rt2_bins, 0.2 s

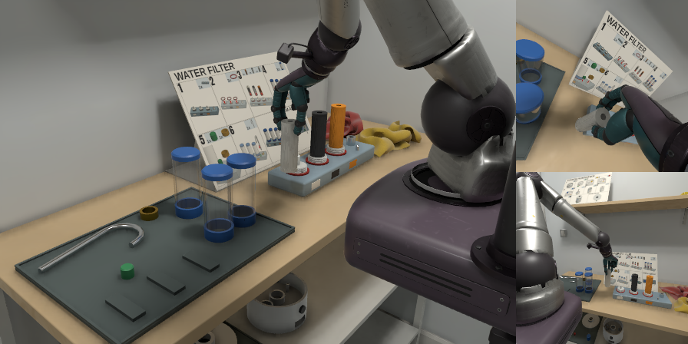R 447 -126 181, -1 1 -100, 97 -25 -1, 30, tips 15 23 124, 24 68 125, 6 68 125, -10 42 56, -22 42 51. Base. Camera -124 648 484, 60 -70 -39, -76 -65 0

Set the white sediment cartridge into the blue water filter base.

0 136 108 132 128 127 156 215 128 128 128 128 128 128 128 128 128 128 128 128 128 128 128 128 128 128
